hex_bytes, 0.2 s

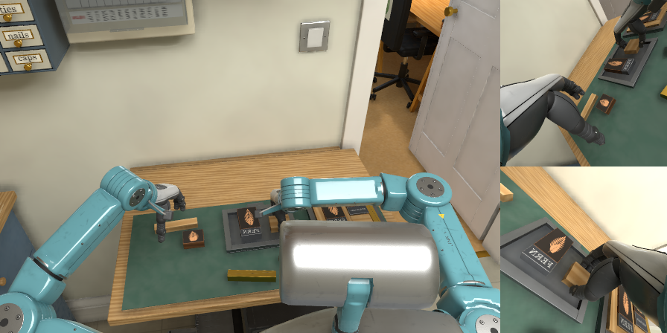R 58 798 740, 0 100 -1, -12 1 99, 38, tips 15 19 124, 20 72 125, 4 73 125. L -208 697 652, 0 100 0, -29 0 -96, 89, tips 15 5 125, 21 -99 126, 4 -99 125. Camera 1729, -2 63 77, 100 3 0

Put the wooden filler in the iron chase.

7FB7FE85C800800800C0D800800800800800800800800800800800800800800800107800800800800800800800800800
